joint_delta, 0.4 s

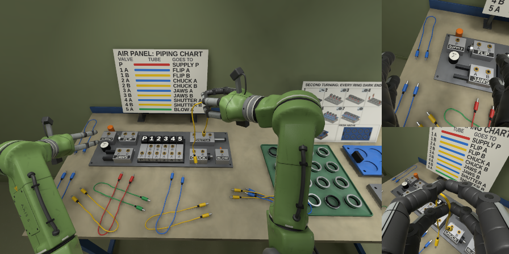R joints -1 -33 93 83 65 -101 100, 544 -49 408, 72 57 -40, 62 -78 0, 0, tips 19 -6 147, 18 7 147, -18 11 149, -18 -2 144. L joints 34 -36 85 74 44 -90 97, 540 420 230, 75 15 -64, 20 -98 0, 126, tips 18 74 147, 18 -74 147, -18 -74 147, -18 74 147. Torso joints 771. Base. Head 0 46. Camera 113 1 739, 70 0 -72, 0 -100 0

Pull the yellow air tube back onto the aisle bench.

R531531490446622480429500t500504498i500493497m500489495r500502500 Lt500500500i500500500m500500500r500500500 B500500500
